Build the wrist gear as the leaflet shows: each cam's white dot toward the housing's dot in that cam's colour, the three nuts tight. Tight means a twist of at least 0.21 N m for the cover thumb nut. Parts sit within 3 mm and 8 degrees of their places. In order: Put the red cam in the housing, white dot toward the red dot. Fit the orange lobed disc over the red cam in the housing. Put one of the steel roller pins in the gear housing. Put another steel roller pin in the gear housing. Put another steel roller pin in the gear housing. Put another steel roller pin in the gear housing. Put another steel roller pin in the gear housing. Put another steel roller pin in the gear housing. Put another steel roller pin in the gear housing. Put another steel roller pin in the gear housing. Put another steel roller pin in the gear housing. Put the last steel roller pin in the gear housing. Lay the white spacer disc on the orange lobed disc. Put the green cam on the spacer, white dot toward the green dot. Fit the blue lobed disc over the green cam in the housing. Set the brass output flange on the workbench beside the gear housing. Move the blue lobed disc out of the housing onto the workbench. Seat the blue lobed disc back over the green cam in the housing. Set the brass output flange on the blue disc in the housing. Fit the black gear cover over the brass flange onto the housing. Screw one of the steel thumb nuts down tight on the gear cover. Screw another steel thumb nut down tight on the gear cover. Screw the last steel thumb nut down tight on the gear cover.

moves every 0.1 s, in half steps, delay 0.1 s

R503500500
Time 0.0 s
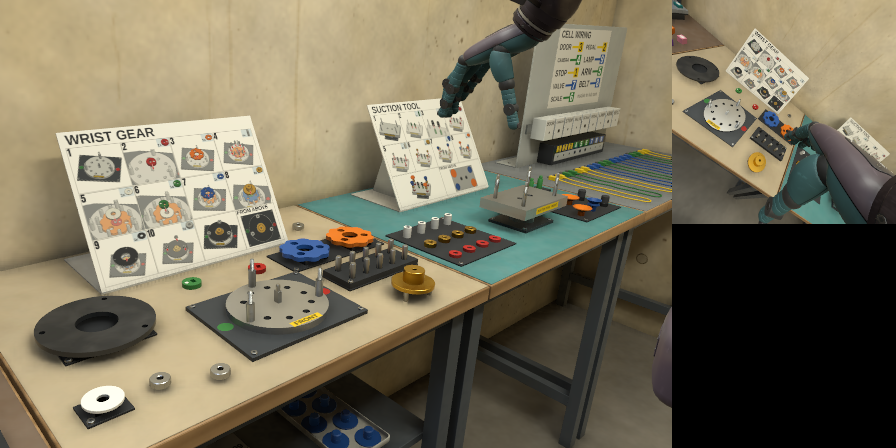C520 R556532465500600500428500569096t515488623i521606624m504606625r487607622l472604602e636454386

B503502500
B511506499
B521512498
B532519497
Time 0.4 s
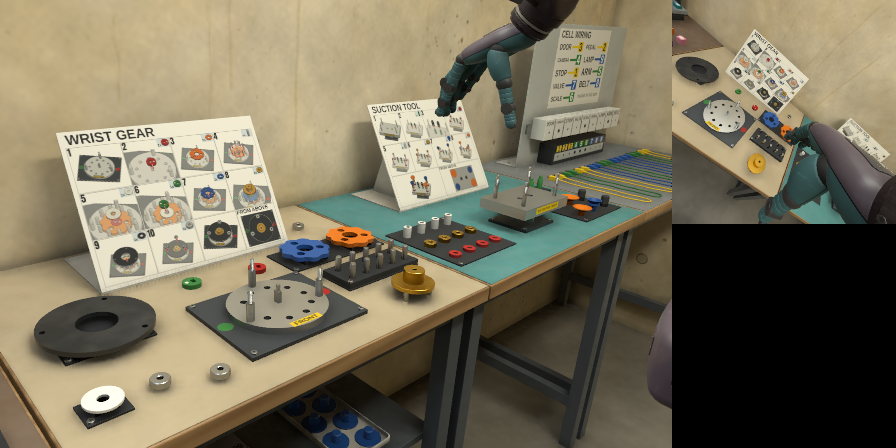C520 R554531466500600500428500569096t515488623i521606624m504606625r487607622l472604602e634454387

B541525496
B548529495
B553531494
B556532494
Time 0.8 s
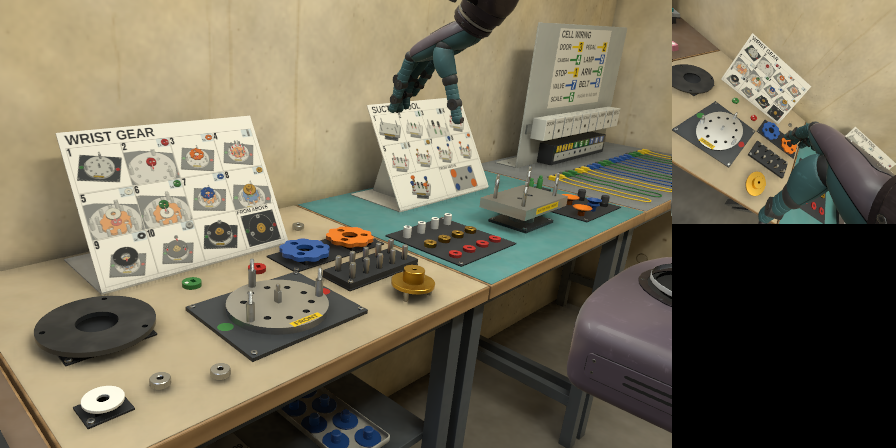C520 R534532472500600500429500570096t515488623i521606624m504606625r487607622l472604602e615454391

B557533495
B556533495
R501498499 B552531495
B546527495
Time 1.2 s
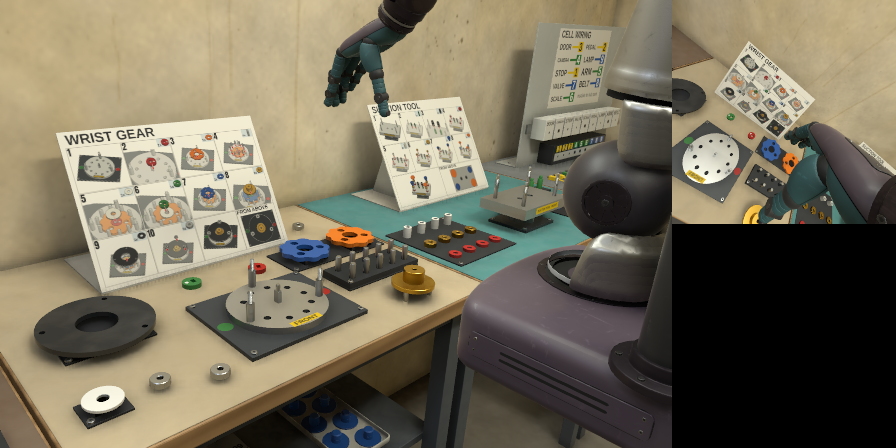C520 R508532480500600500430500571096t515488623i521606624m504606625r487607622l472604602e589454398

B539522496
B530517497
B520512498
B509506499
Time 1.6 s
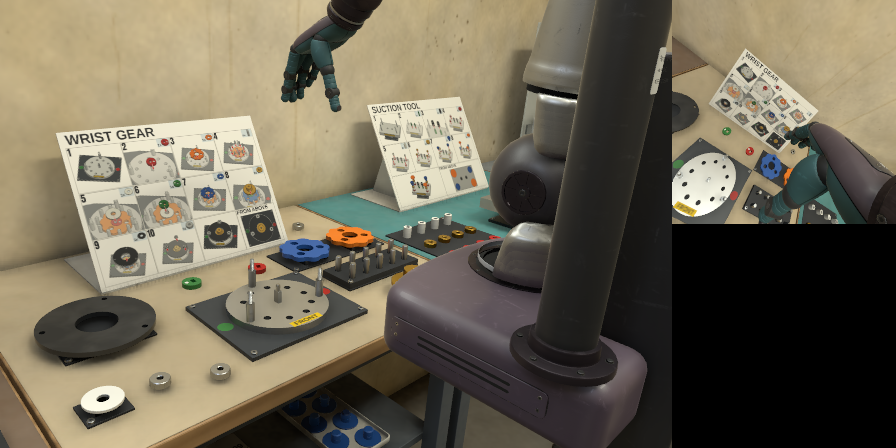C520 R491532486500600500431500572096t515488623i521606624m504606625r487607622l472604602e570454403

hold
hold
hold
hold
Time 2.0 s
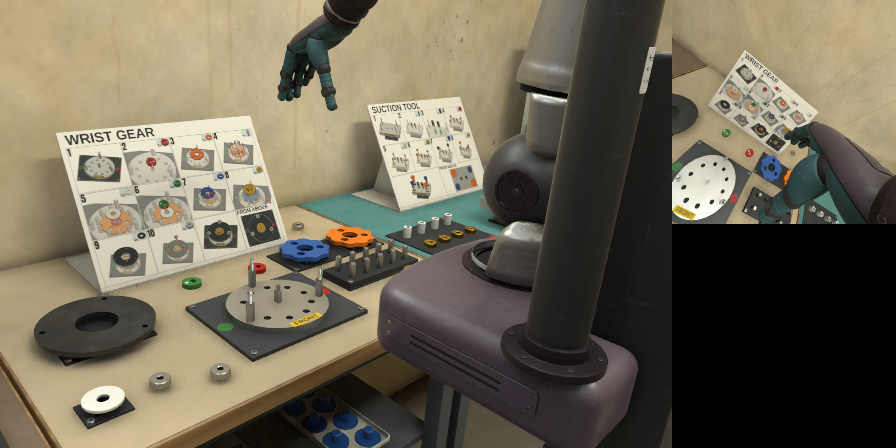C520 R491531486500600500431500572096t515488623i521606624m504606625r487607622l472604602e567454404

hold
hold
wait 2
Ri501500500r500495501
Rm501500500r500472499l501485506
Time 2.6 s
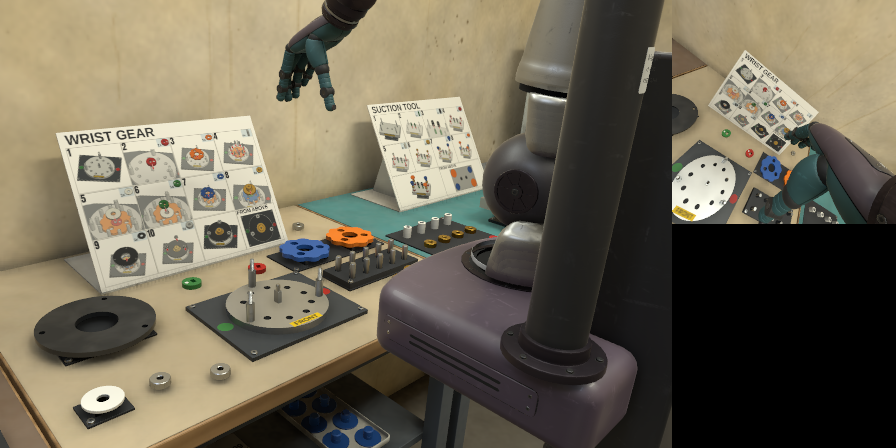C520 R490531486500600500431500572096t515488623i521606624m504606625r487607622l472604602e567454404

Ri502500500m502500500r501440477l505454502
Rr502441452l507437478
Rr505465447l506452454
Rr503492467l504480457
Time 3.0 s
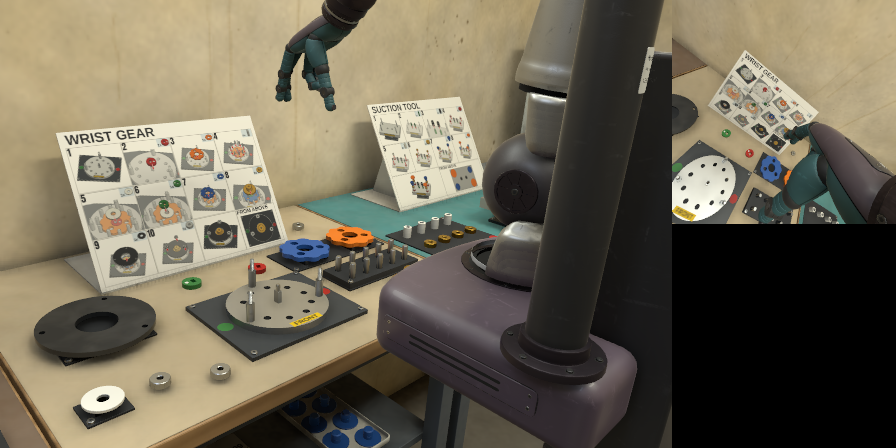C520 R490531486500600500431500572096t515488623i523605624m506606625r490542588l476547595e567454404

Rr500499491
Rr500500498l501500496
Rr499500498l501501497
R499502499500498497500
R494506497500494494500l500501498
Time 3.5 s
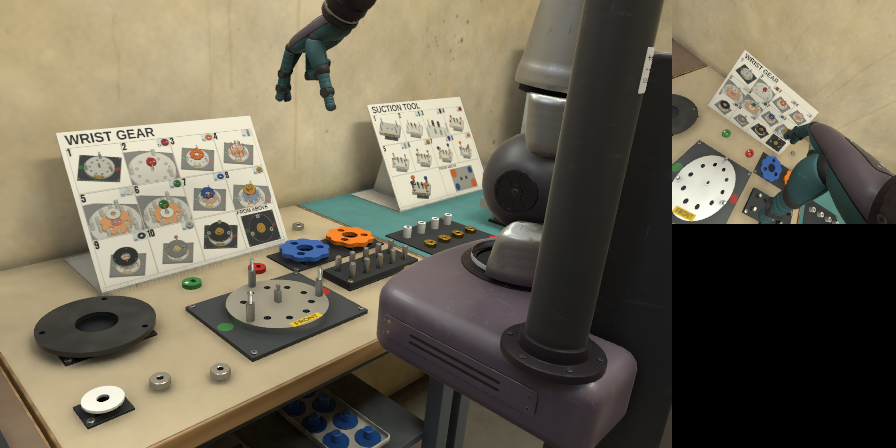C520 R490531486500600500431500572096t515488623i523606624m506606625r490540567l479539561e567454404

R489512494500490489500
R482520493500484483500
R475526488500478477500
R469536486499472473500
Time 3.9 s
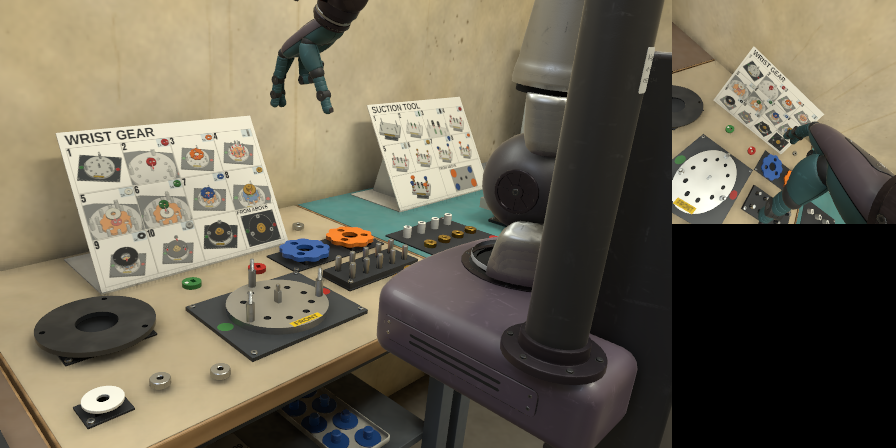C520 R488534485507600500427505568096t515488623i523606624m506606625r490540566l479539560e565454406

R462542481497466469500
R458548480496460467500e447504555
R455554477495456463500e446508567
R454558476492452463500e447512577
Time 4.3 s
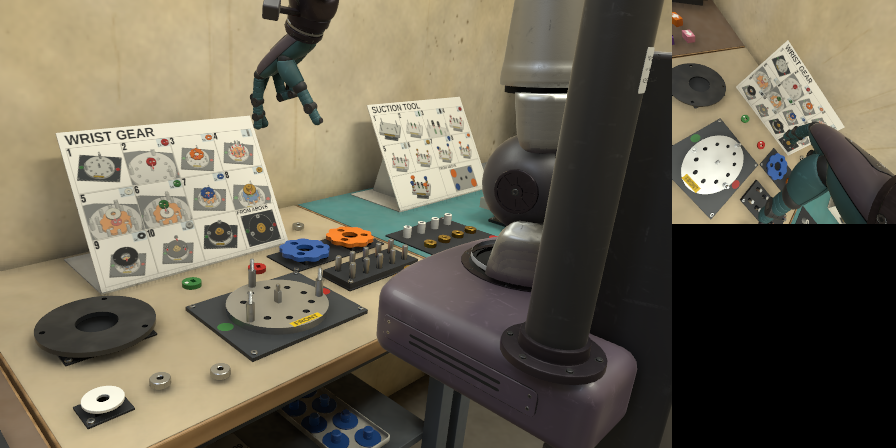C520 R482541482525597502417520552096t515488623i523606624m506606625r490540566l479539560e557454412

R452558471488448465500e445518587
R451558470485444467500e447526594
R451554470483442472500e452532603
R452550471482442476500e459542610
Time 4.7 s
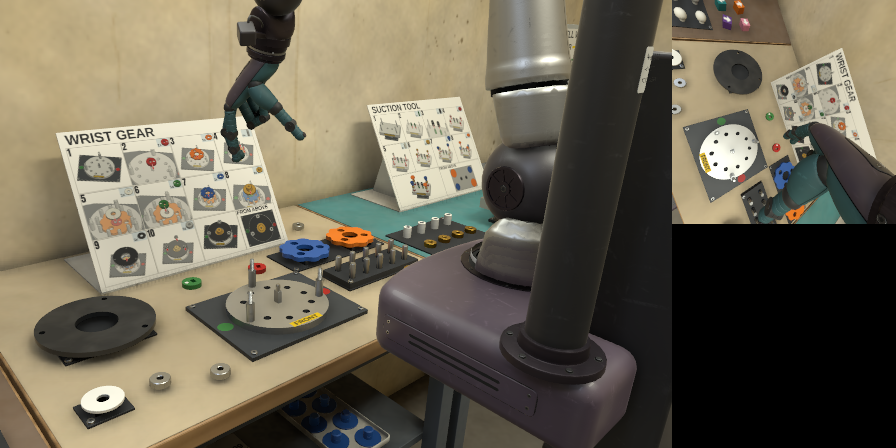C520 R475551478543590506412541523096t515488623i523606624m506606625r490540566l479539560e547457426

R452540474480442480500e468550616
R454530478477442486500e476558621
R453516487476444493500e486566623
R456504498476446501500e497574623
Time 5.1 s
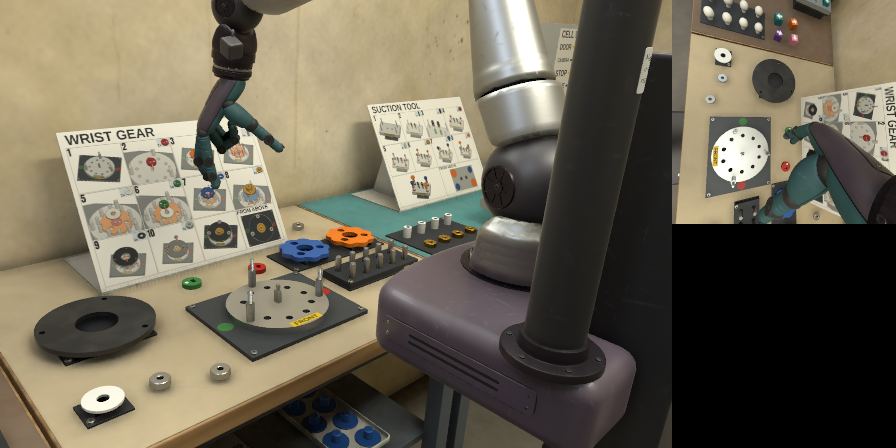C520 R466557474550585513415552488096t515488623i523606624m506606625r490540566l479539560e541464445

R460492511477450508500e506584620
R464482524477454514500e516590616
R471474539479460521500e524598611
R478468552480466525500e530602602
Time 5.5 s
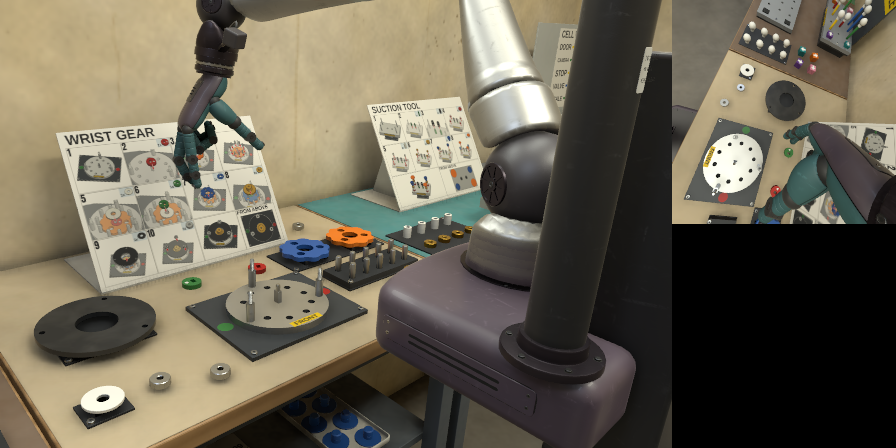C520 R459556476543589515421545458096t515488623i523606624m506606625r490540566l479539560e542477465

R490464566483474528500e536604594
R501462578483480528500e539604582
R513462585486486528500e539600571
R523468589487490527500e542598560
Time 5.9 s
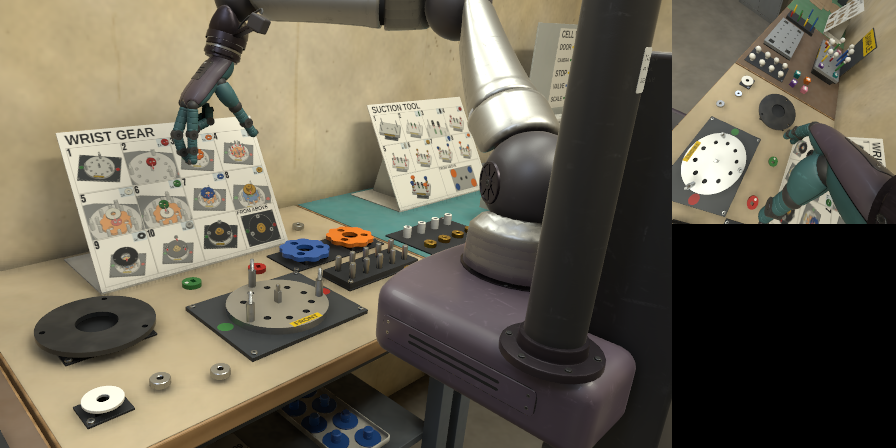C520 R456551487526596510423527442096t515488623i523606624m506606625r490540566l479539560e548494481

R532472589490494527500e541592550
R539478588488498525500e539584540
R543482581491500523500e536576531
R542488571491502520500e532566524
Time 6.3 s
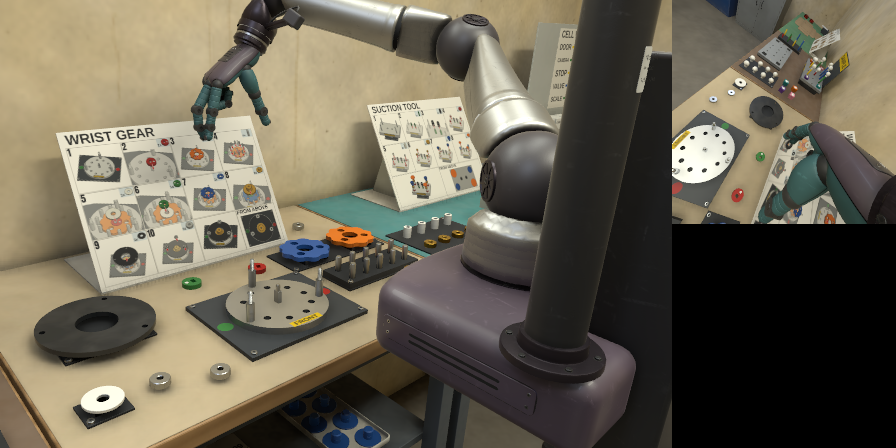C520 R460546502510599504422511438096t515488623i523606624m506606625r490540566l479539560e555509490

R538492558493502515500e524554519
R532496547494502511500e520542511
R524498533497502508500e511530509
R515498519
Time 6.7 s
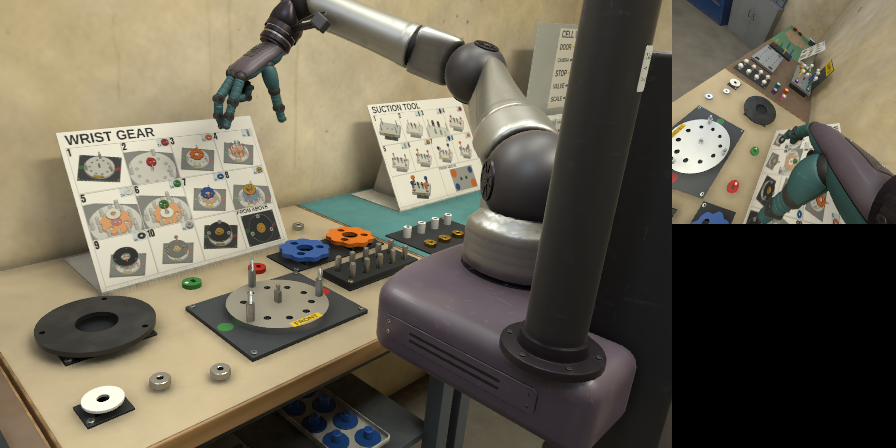C520 R466545512501600500421501439096t515488623i523606624m506606625r490540566l479539560e560519493

hold
R503498500
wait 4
R501498496
R503498494
hold
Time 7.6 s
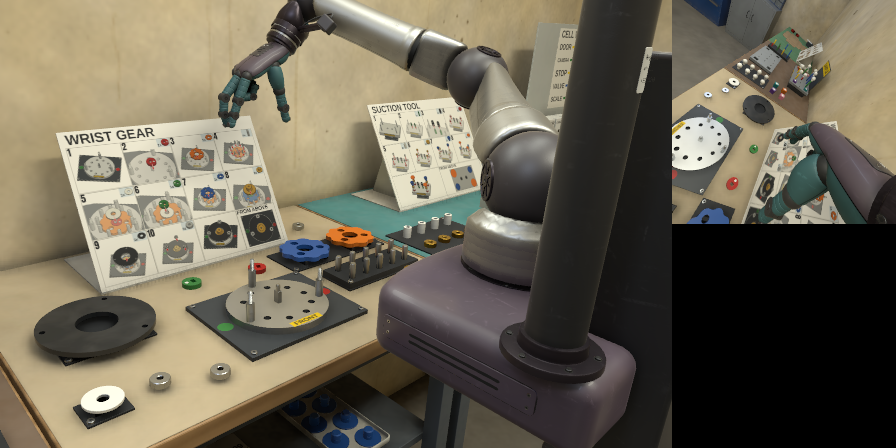C520 R467545513500600500421500439096t515488623i523606624m506606625r490540566l479539560e561521494

hold
hold
R501498499
R501502499
R501510499e497512500
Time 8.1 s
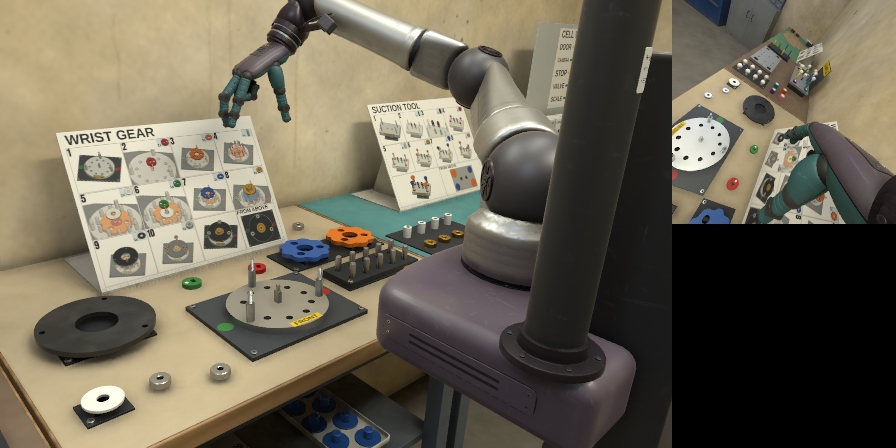C520 R467545513500600500421500439096t515488623i523606624m506606625r490540566l479539560e561521494

R501520499e497524500
R501532499e497538500
R500542497e497546500
R501554496e499554501
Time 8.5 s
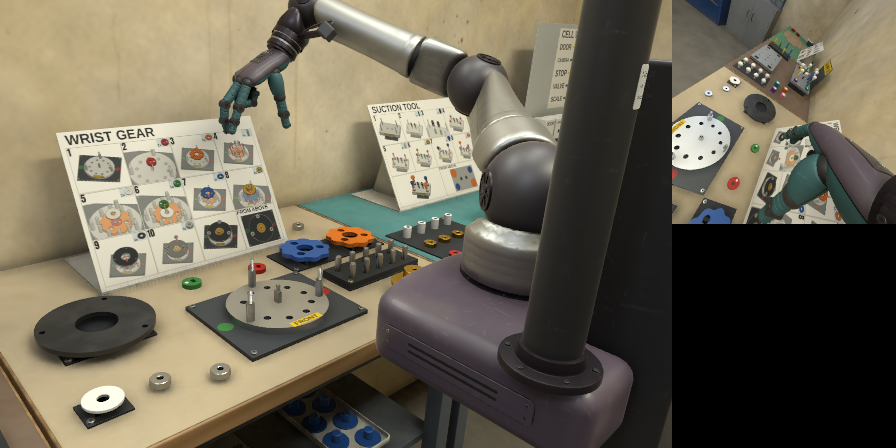C520 R468549513500600500421500439096t515488623i523606624m506606625r490540566l479539560e561524494

R501564496e501560501
R501566499e501560501
R501560499e499556501
R501550499e497552500
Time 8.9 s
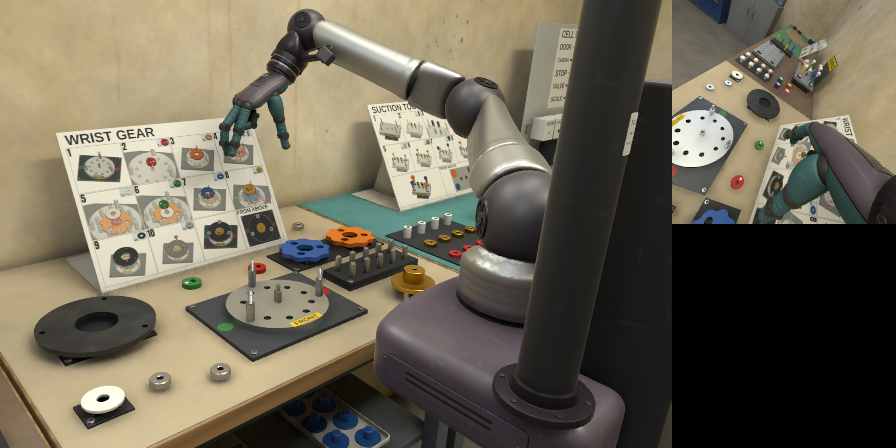C520 R467560513500600500421500439096t515488623i523606624m506606625r490540566l479539560e562533494

R501548499e497552500
R501548499e497552500
R501552499e497554500
R501554499e497556500
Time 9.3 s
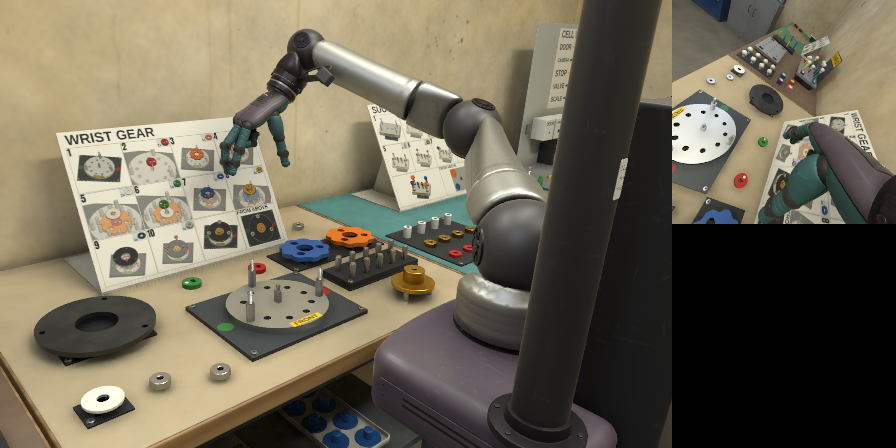C520 R468568513500600500421500439096t515488623i523606624m506606625r490540566l479539560e562542494

R500556497e497558500
R500556497e497558500
R500554497e497556500
R503554497e499556501
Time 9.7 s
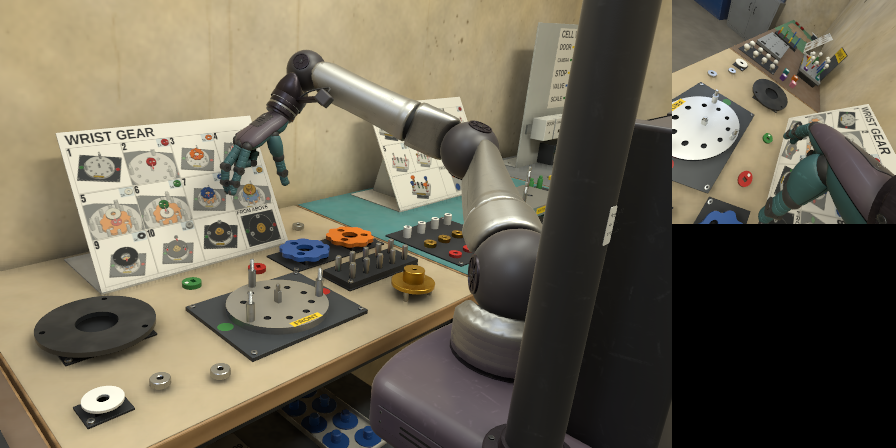C520 R467578513500600500421500439096t515488623i523606624m506606625r490540566l479539560e562551494

R503552497e499554501
R501550499e497552500
R501550499e497552500
R501550499e497552500
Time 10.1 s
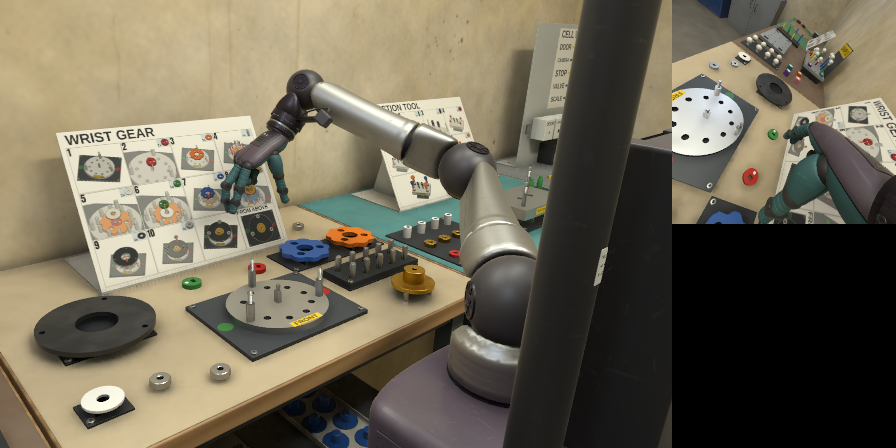C520 R468586513500600500421500439096t515488623i523606624m506606625r490540566l479539560e562560494

R501552499e497554500
R501556499e497556500
R501556499e497558500
R500556497e497560500
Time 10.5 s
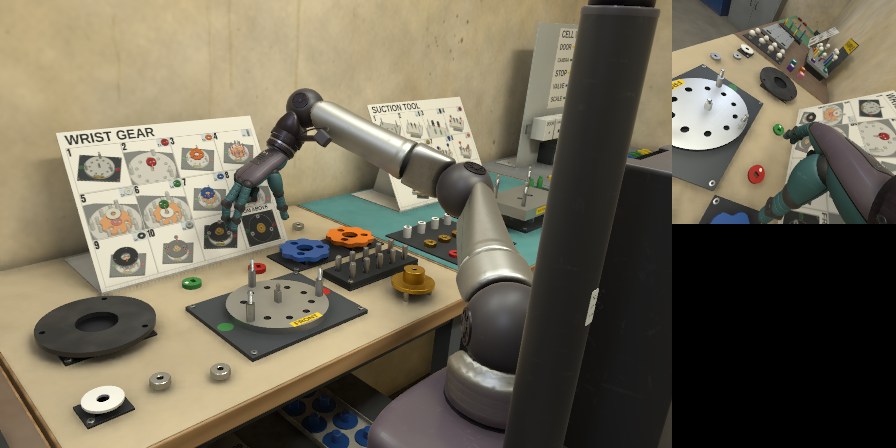C520 R468596513500600500421500439096t515488623i523606624m506606625r490540566l479539560e562569494

R500556497e497560500
R500554497e497558500
R501546499e496554499
R501536499e496544499
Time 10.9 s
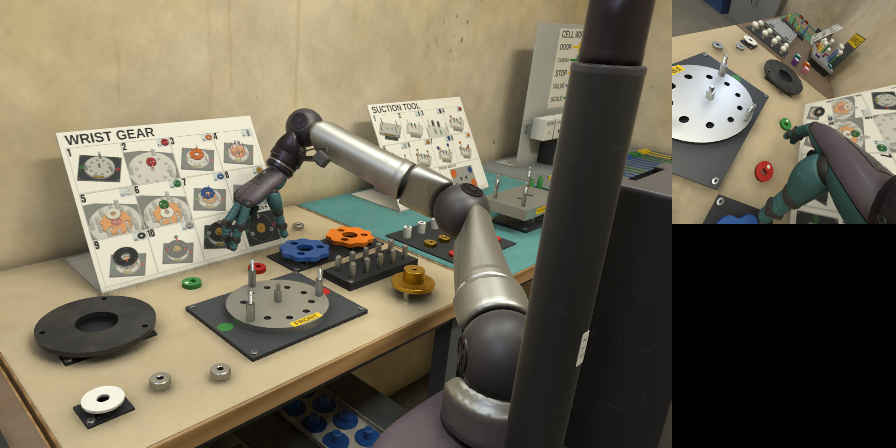C520 R467605513500600500421500439096t515488623i523606624m506606625r490540566l479539560e562579494

R501524499e494528500
Re497516500
hold
hold
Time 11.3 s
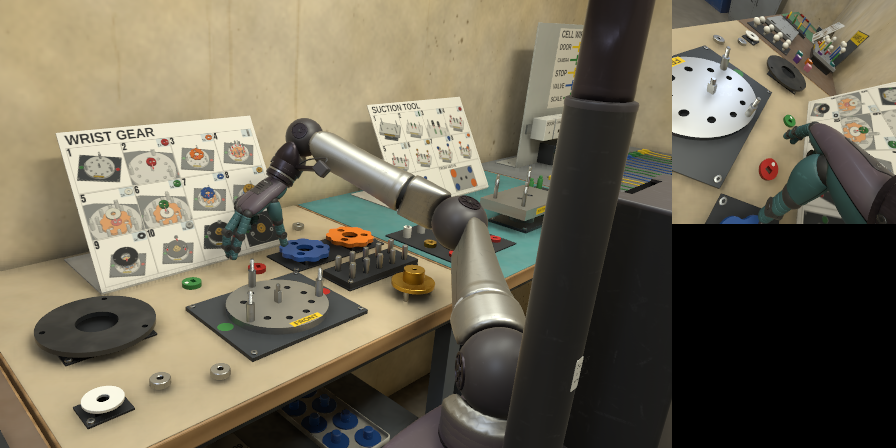C520 R468609513500600500421500439096t515488623i523606624m506606625r490540566l479539560e561585494

hold
R499506496t500506501i501490501m500493500
R496514493t500512501i501485501m500488500
R496526493t500513501i500486501m500488500
R496534496t500513500i500489500m500488500
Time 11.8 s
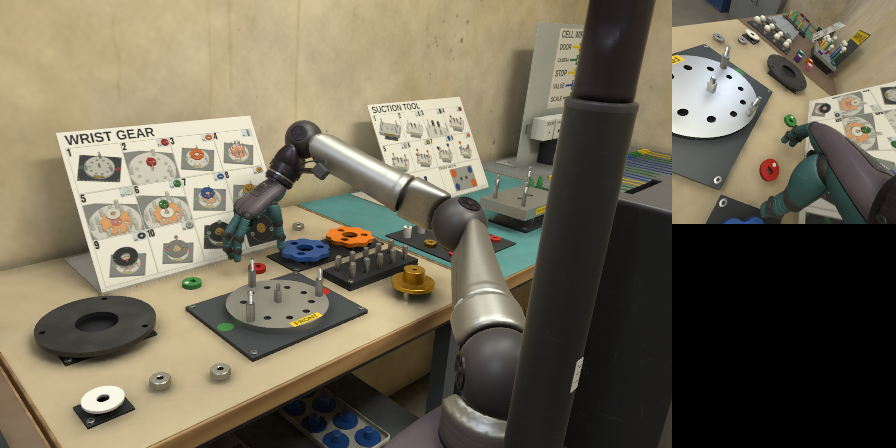C520 R467610512500600500421500439084t515496624i524593626m506597625r490540566l479539560e561585494

R500538497t500512500i500488500m500488500
R501534499t500513500i500489500m500488500
R501528499t500506500i500496500m500490500
R501520499t500504500i500497500m500495500
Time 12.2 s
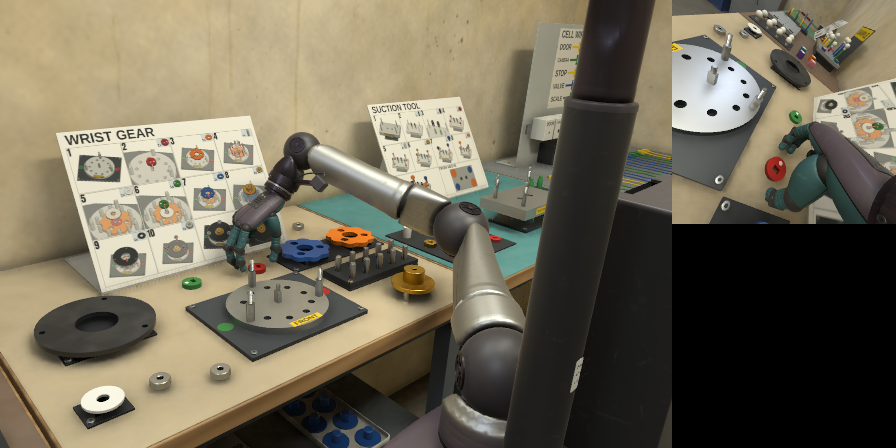C520 R467616512500600500421500439055t515511624i524580626m506583625r490540566l479539560e562588494

Rt500499500i500499500m501500500
Rt500509499i500494499m500497499r500500499l500500499
Rt501521497i499488498m500491498r500500497l500500497
R501504499t502530493i499483497m500486496l501500497
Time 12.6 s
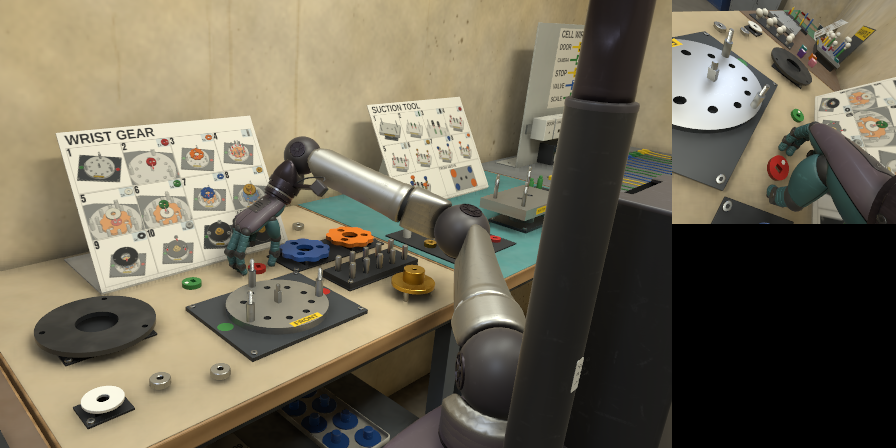C520 R467618512500600500421500439049t515515624i524578625m506579625r490540566l479539559e563589495

Rt502523496i499490499m500489498r500500497
Rt501509499i499492500m500494500r500500497l501501497
Rt501504500i499493500m500497501
R500502497t501508499i499492499m500496500r500500497
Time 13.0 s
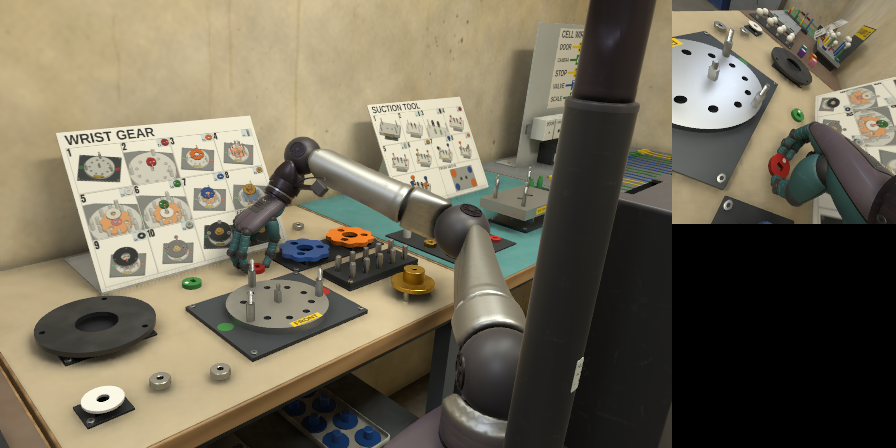C520 R467618512500600500421500439030t515526623i523570625m506570624r490540562l479540556e563589495

Rt501511497r500501497l500500498
R501502499t501515496i499489498m500493498l500500498
Rr500501497l500500498
Rl500501498
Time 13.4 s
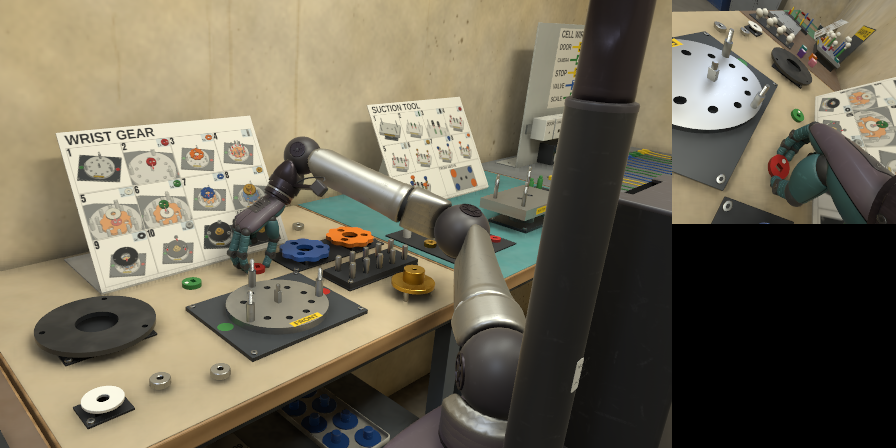C520 R467618512500600500421500439029t515525624i523569625m506569624r490541559l479540553e563589495

hold
R501502499r500501499
hold
hold
Rt502515497r500501499l500501499
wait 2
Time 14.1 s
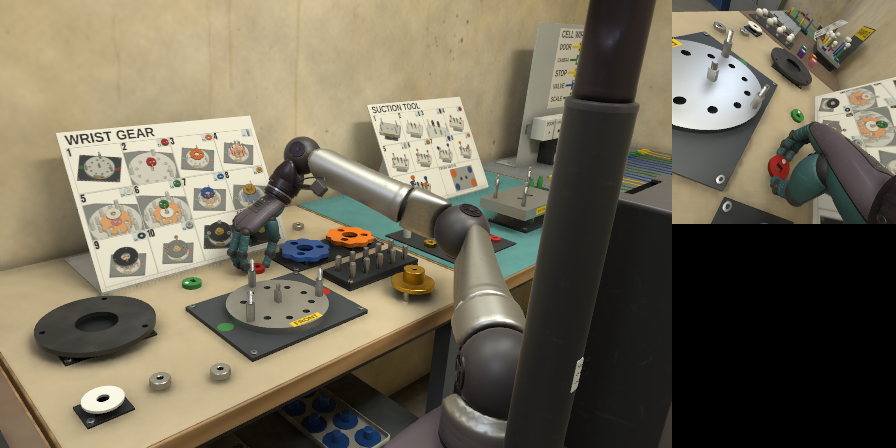C520 R467618512500600500421500439029t515525624i523569625m506569624r490542557l478541551e563589495

R501486499500516500500
R501468499500536500500e527480496
R503450497500558500500e548464489
R504440493500572500500
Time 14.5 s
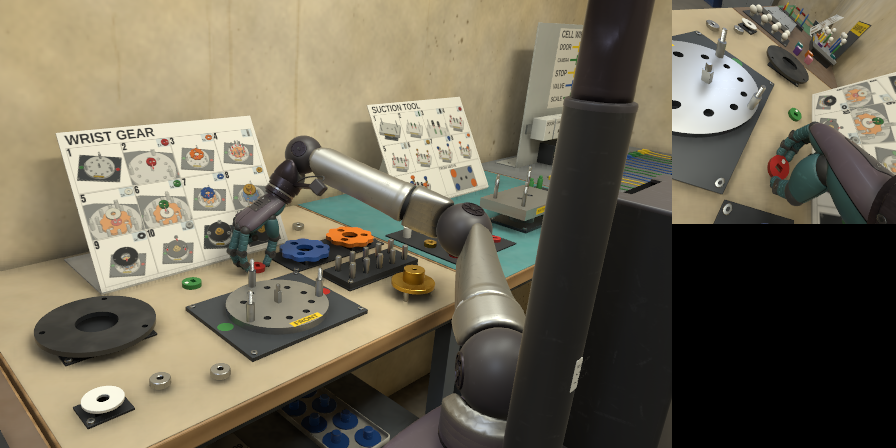C520 R467616512500600500416500445029t515525624i523569625m506569624r490542556l478542551e565588494

R506438489500578500500
R506440483500582500500
R509446475501582501500e556406454
R510454465501584501500e551400444
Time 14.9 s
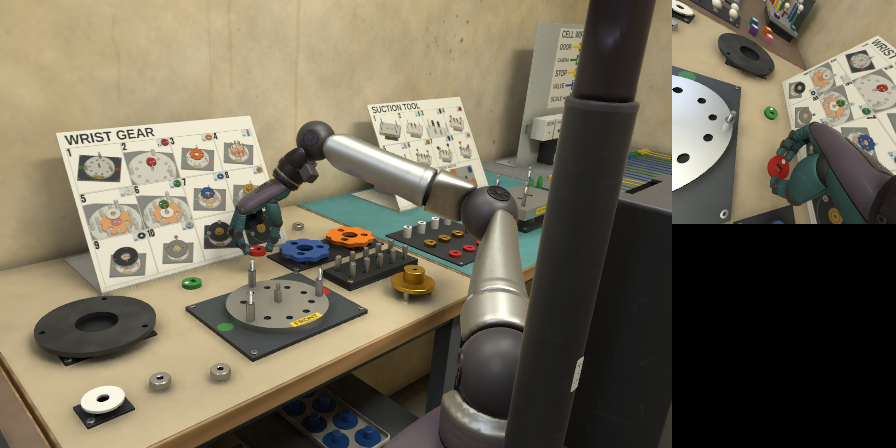C520 R467606511501600500401500485029t515525624i523569625m506569624r490542556l478542551e574577490

R515468455501584501500e543392432
R519482448500584500500e533384420
R520492444500584500500e518378407
R522498442500584500500e500378397
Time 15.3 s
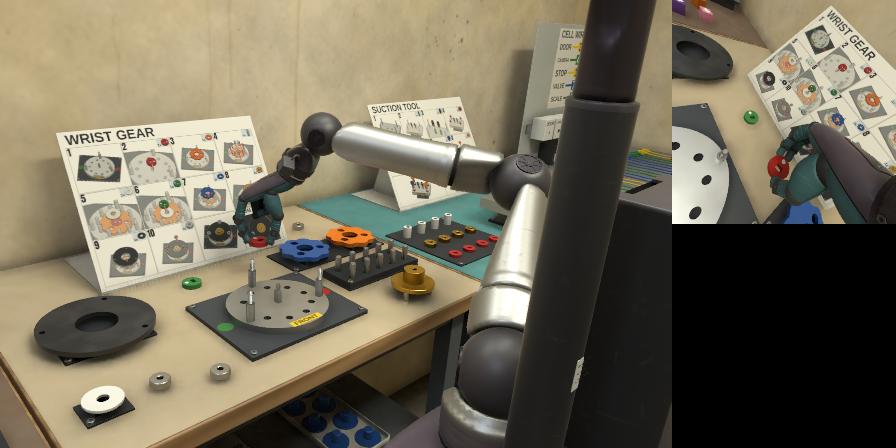C520 R469600505500600500405500532029t515525624i523569625m506569624r490542556l478542551e582559480

R520498441501584501500e481380390
R520498441501584501500
R520498441500584500500
R522498442500584500500
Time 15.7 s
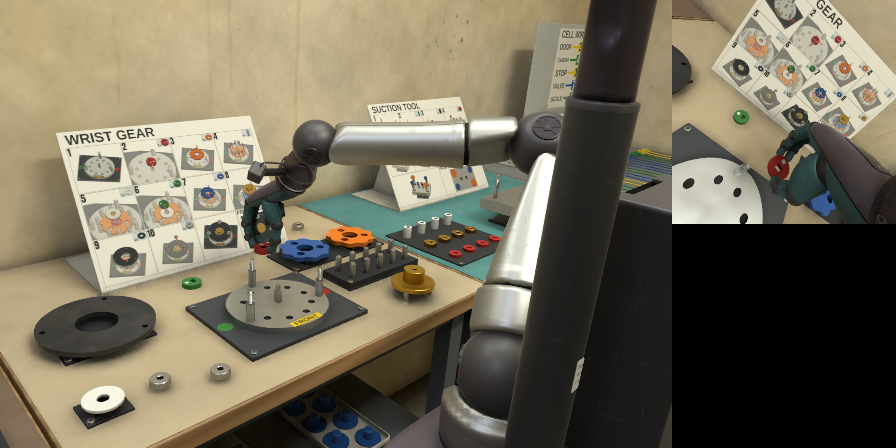C520 R473600495500600500431500572029t515525624i523569625m506569624r490542556l478542551e581539462

R522498442500584500500e437434399
R522498442501584501500e436448415
R523498441500584500500e436464432
R522496442500584500500e435476451
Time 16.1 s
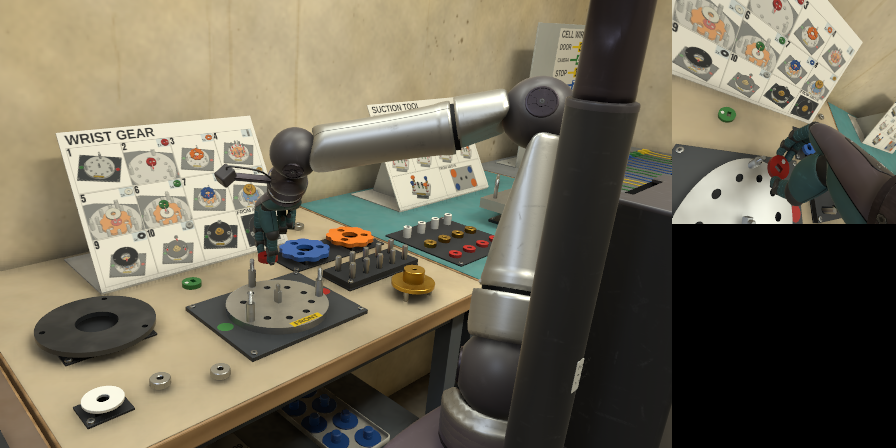C520 R476600486500600500472500596029t515525624i523569625m506569624r490542556l478542551e571526445

R522498442500584500500e437488473
R522500442500582500500e439498495
R519510448501576499500t503516496m500495499r499501500
R515518458501566499500
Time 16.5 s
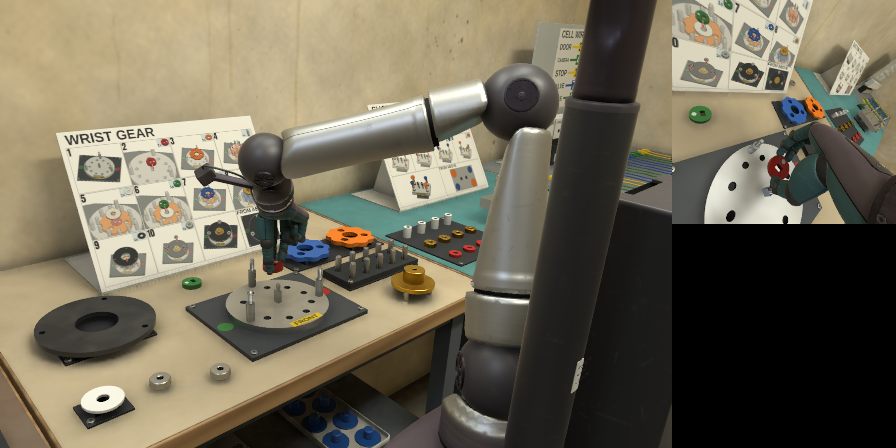C520 R479600476500600500520500598029t515525624i523569625m506569624r490542556l478542551e561523438

R510518473500544497500
hold
hold
hold
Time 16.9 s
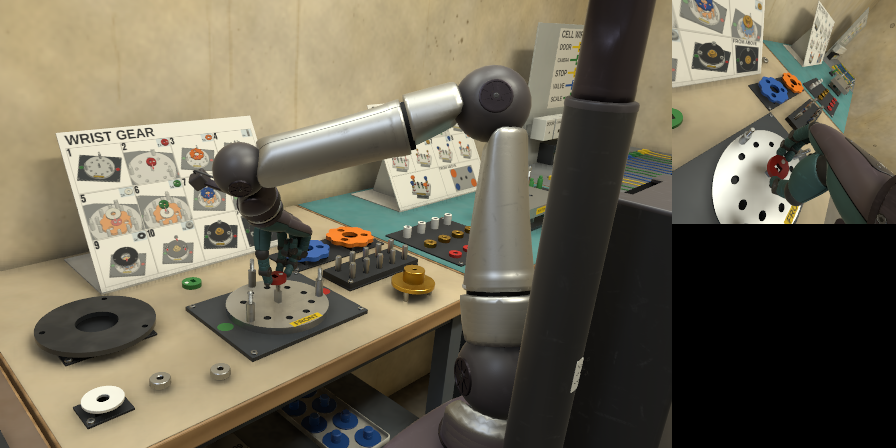C520 R481603471500600501548499588029t516524624i523569625m506568625r490543556l478542551e554524441

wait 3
R503500500
hold
hold
R506500500500500503500
R510500502499498504500
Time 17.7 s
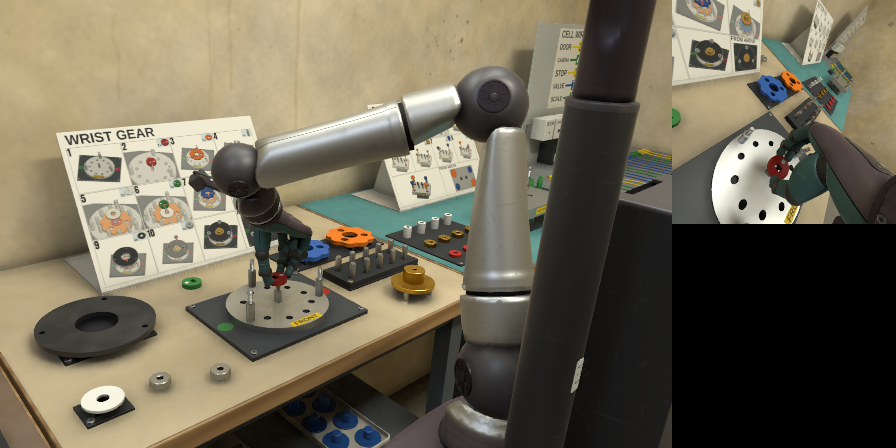C520 R481603471501600500548499588029t516524624i523569625m506568625r490543556l478542551e554525441

R513500502497498506500
R513500502
R508502500499498504500
R506506500
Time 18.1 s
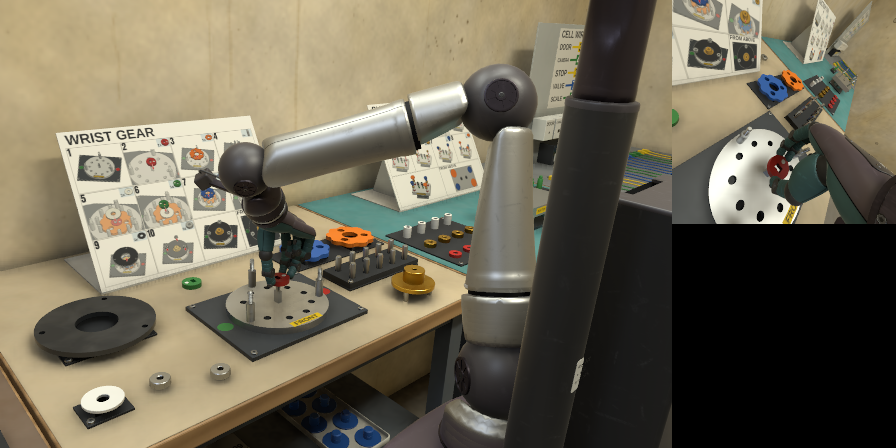C520 R482603471498600499548501588029t516524624i523569625m506568625r490543556l478542551e556524439

R503508500t501516496
R501510499
R500512500
R503512500
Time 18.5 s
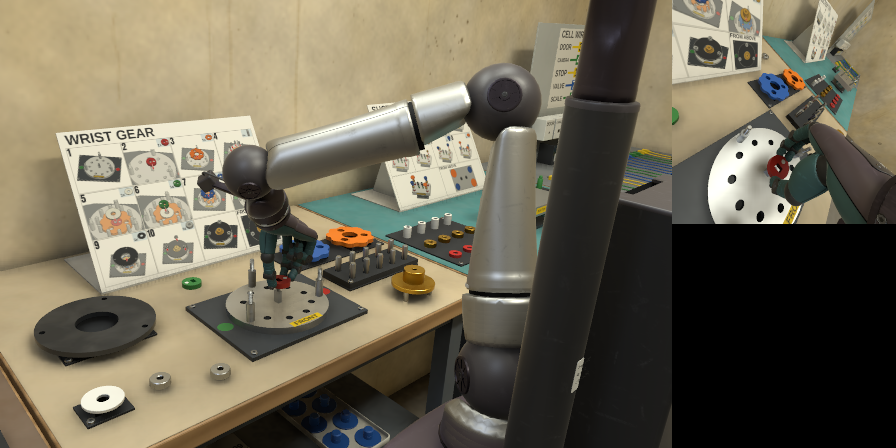C520 R483605471497600499547502588029t516524624i523569625m506568625r490543556l478542551e557523439

R503510500
R503508500
R503506500
R501504501
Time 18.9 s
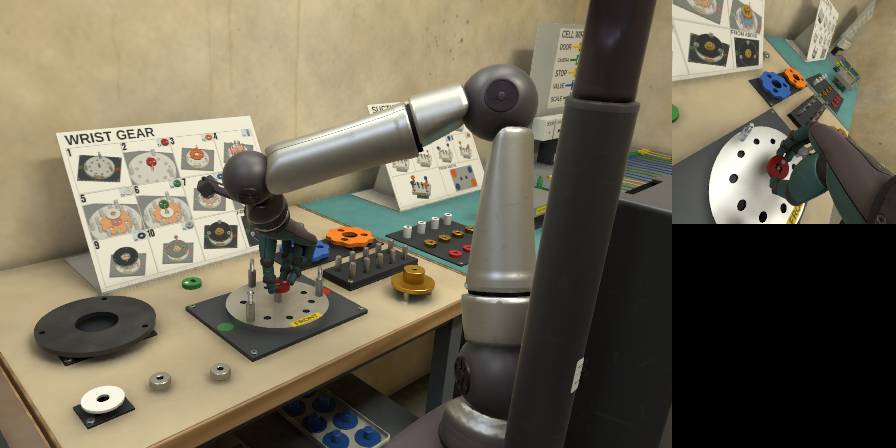C520 R483607471497600499547502588029t516524624i523569625m506568625r490543556l478542551e556524439

R501502499
hold
R504502499
Re501504507
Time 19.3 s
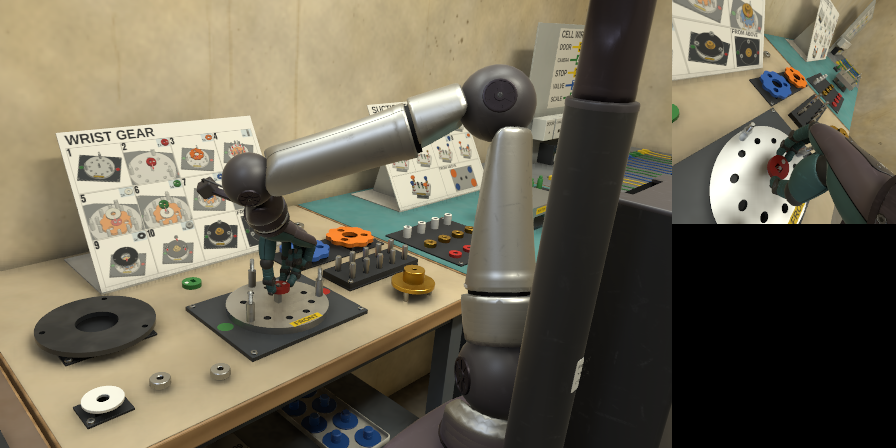C520 R482607471497600499547502588029t516525624i523569625m506569625r490543556l478542551e556524440

R506502500
R503504500
R503508500
R501510501
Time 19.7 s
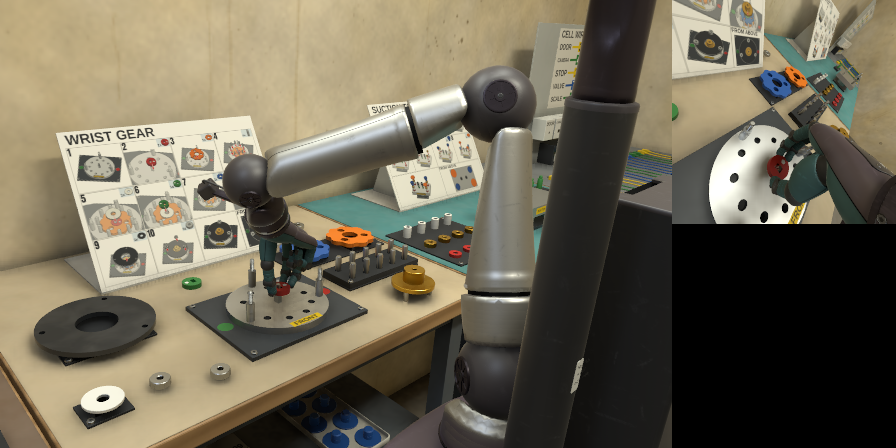C520 R483608471497600499547502588029t516524624i523569625m506568625r490543556l478542551e556524441

R503512500
R503512500
R503512500
R503512500
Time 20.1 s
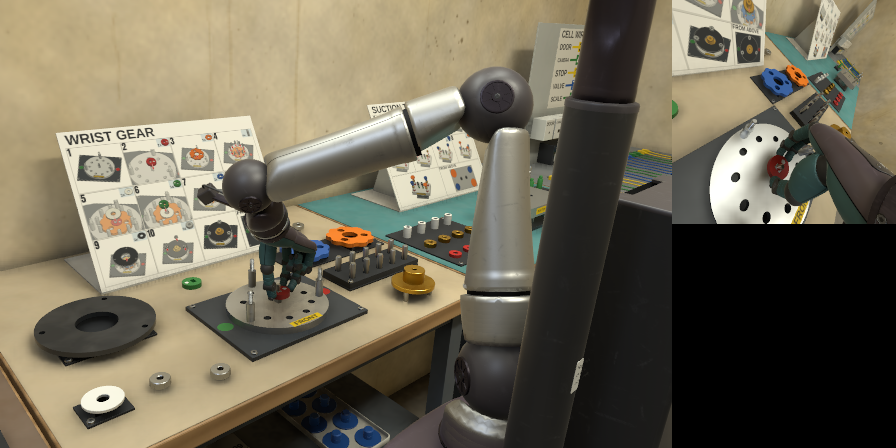C520 R483610471498600499547502588029t516524624i523569625m506568625r490543556l478542551e555525442

R503512500
R503512500
R503510500
hold
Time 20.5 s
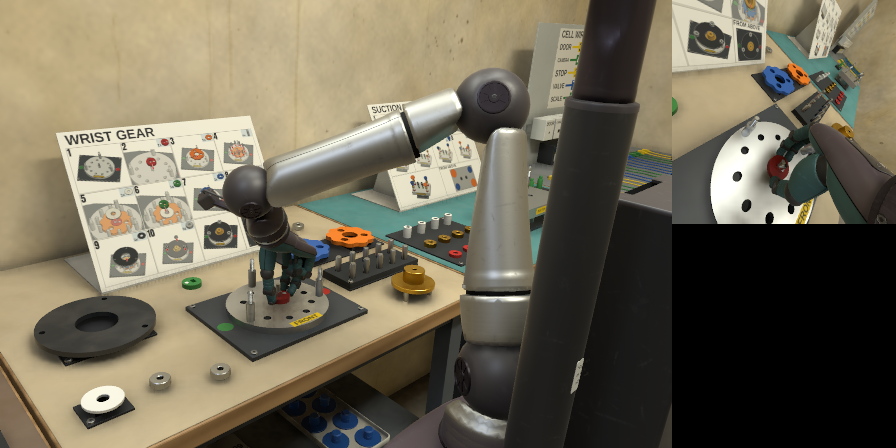C520 R483612471497600499547502588029t516524624i523569625m506568625r490543556l478542551e555525443

hold
Rt500514496i499491498m500496499
Rt500507498i500496499m500498499
Rt500499500i500501500m500501500
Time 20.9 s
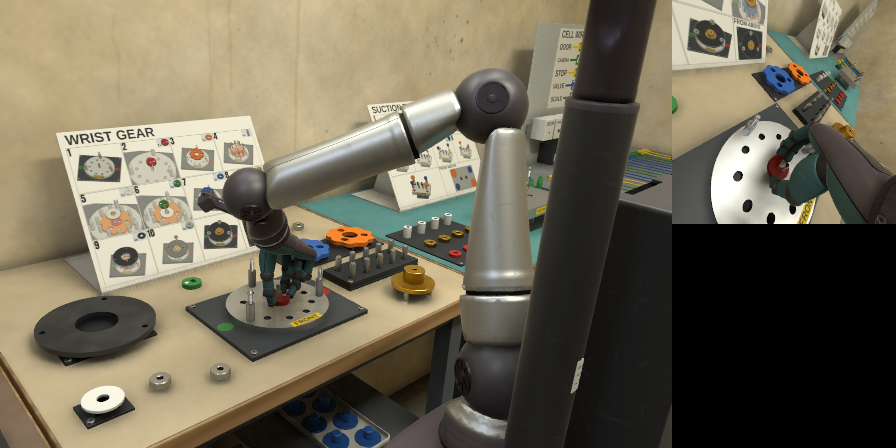C520 R483613471497600499547502588029t516524624i523568625m506568625r490543556l478542551e554525443

Rt500498500i500503500m500503500
Rt500496500i500505500m500505500
Rt500494500i500509500m500507500r500499502l500499501
Ri500509500r500500504l501497503
